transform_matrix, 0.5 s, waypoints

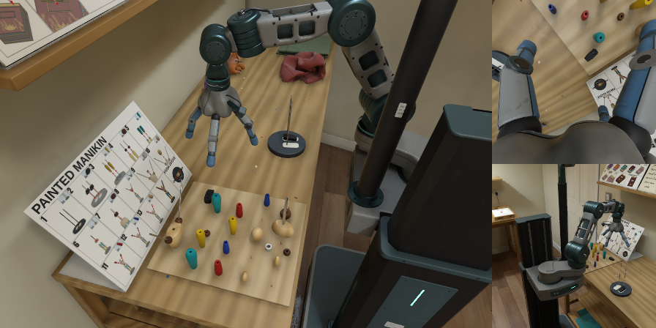R -18 566 209, 0 1 -100, -13 99 1, 160, tips 0 -92 158, 123 0 139, 0 92 158, -123 0 138. Base. Camera -670 307 758, 70 20 -68, 28 -96 0
matrix: -0.992 -0.127 0.003 -0.018 -0.127 0.992 0.006 0.566 -0.004 0.005 -1.000 0.209; gripper: 0.160; thumb: 0.000 -0.092 0.158; index: 0.123 0.000 0.139; middle: 0.000 0.092 0.158; ring: -0.123 0.000 0.138
base: 0.000 0.000 0.000

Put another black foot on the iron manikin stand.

matrix: -0.992 -0.127 0.003 -0.042 -0.127 0.992 0.006 0.581 -0.004 0.006 -1.000 0.175; gripper: 0.123; thumb: 0.000 -0.070 0.158; index: 0.124 0.000 0.138; middle: 0.000 0.070 0.158; ring: -0.124 0.000 0.138
